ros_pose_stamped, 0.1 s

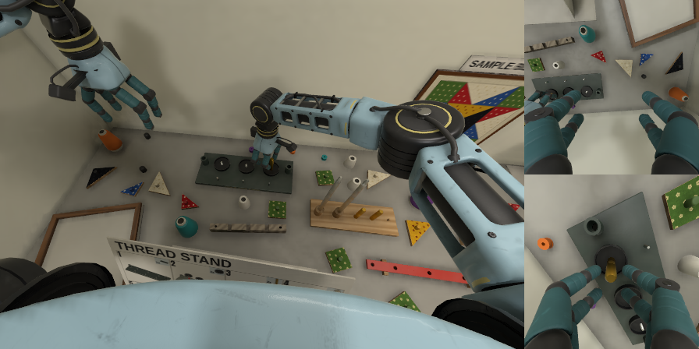R 516 26 65, 0 0 -100, -90 43 0, 27, tips 18 -22 131, 19 22 131, -19 22 131, -19 -21 131. L 434 317 313, 0 -1 -100, 13 99 -1, 80, tips 18 48 131, 19 -48 131, -19 -49 131, -19 48 131. Base. Head 5 59. Camera 122 8 624, 51 4 -86, 9 -100 0
right_pose: {position: {x: 0.5157, y: 0.0258, z: 0.0652}, orientation: {x: 0.536, y: -0.844, z: 0.002, w: 0.001}}
right_gripper: {position: 0.0272}
right_thumb: {thumb_x: 0.0184, thumb_y: -0.0215, thumb_z: 0.1313}
right_index: {index_x: 0.0186, index_y: 0.0219, index_z: 0.1309}
right_middle: {middle_x: -0.0186, middle_y: 0.0215, middle_z: 0.1308}
right_ring: {ring_x: -0.0186, ring_y: -0.0214, ring_z: 0.1309}
left_pose: {position: {x: 0.4342, y: 0.3169, z: 0.3127}, orientation: {x: 0.063, y: 0.998, z: -0.003, w: 0.001}}
left_gripper: {position: 0.0804}
left_thumb: {thumb_x: 0.0181, thumb_y: 0.0482, thumb_z: 0.1308}
left_index: {index_x: 0.0186, index_y: -0.0484, index_z: 0.1309}
left_middle: {middle_x: -0.0186, middle_y: -0.0485, middle_z: 0.1310}
left_ring: {ring_x: -0.0186, ring_y: 0.0484, ring_z: 0.1312}
base: {forward: 0.0000, left: 0.0000, turn_left: 0.000}
head: {pan: 0.085, tilt: 1.028}

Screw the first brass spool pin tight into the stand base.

right_pose: {position: {x: 0.5077, y: 0.0276, z: 0.0644}, orientation: {x: 0.715, y: -0.699, z: 0.002, w: 0.001}}
right_gripper: {position: 0.0273}
right_index: {index_x: 0.0186, index_y: 0.0217, index_z: 0.1311}
right_middle: {middle_x: -0.0186, middle_y: 0.0215, middle_z: 0.1306}
right_ring: {ring_x: -0.0186, ring_y: -0.0214, ring_z: 0.1308}
left_pose: {position: {x: 0.4342, y: 0.3169, z: 0.3128}, orientation: {x: 0.063, y: 0.998, z: -0.002, w: 0.001}}
left_gripper: {position: 0.0810}
left_thumb: {thumb_x: 0.0182, thumb_y: 0.0484, thumb_z: 0.1308}
left_middle: {middle_x: -0.0186, middle_y: -0.0485, middle_z: 0.1309}
left_ring: {ring_x: -0.0186, ring_y: 0.0484, ring_z: 0.1311}
base: {forward: -0.0001, left: 0.0000, turn_left: 0.000}
